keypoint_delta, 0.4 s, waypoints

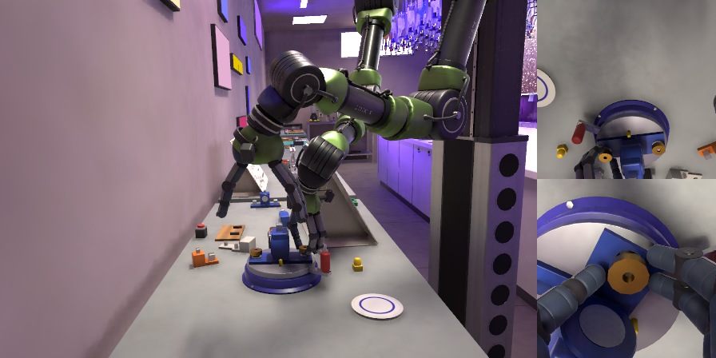R 76 338 926, 0 100 0, 54 0 -84, 30, tips 0 -24 145, 12 23 147, -12 23 147. L -21 182 683, 0 100 0, -96 0 28, 126, tips 0 75 145, 12 -74 147, -12 -74 147. Base. Camera 415, -1 18 98, 100 4 0

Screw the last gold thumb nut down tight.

R500500500507500490493500511t500505500i500492500m500496500 L500500500500500500500500500 B500500500
